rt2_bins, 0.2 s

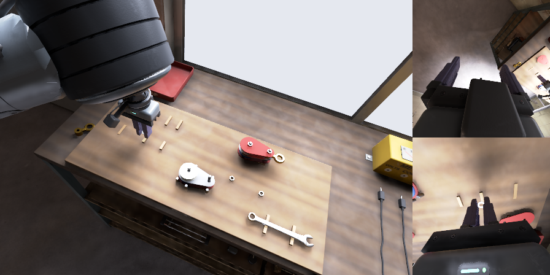R 331 -518 65, -1 0 -100, 43 90 0, 15. L 527 -7 349, 0 0 -100, 0 -100 0, 94. Camera -86 -631 632, 57 -10 -82, -5 -99 9

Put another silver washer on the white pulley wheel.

0 123 123 139 128 128 132 225 128 128 128 128 128 128 0
